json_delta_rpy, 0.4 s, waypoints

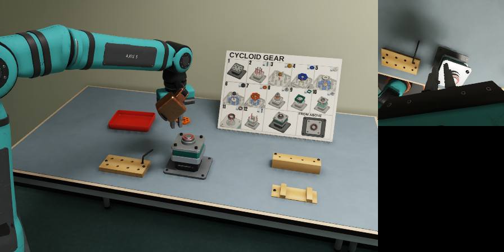R 579 -346 138, 0 0 -100, 45 -89 0, 14. Camera -499 -557 749, 86 14 -49, 15 -99 -1

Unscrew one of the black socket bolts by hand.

{"arm": {"position": {"x": 0.5, "y": -13.4, "z": -9.0}, "rotation": {"roll": 0.0, "pitch": 0.1, "yaw": -28.9}}}
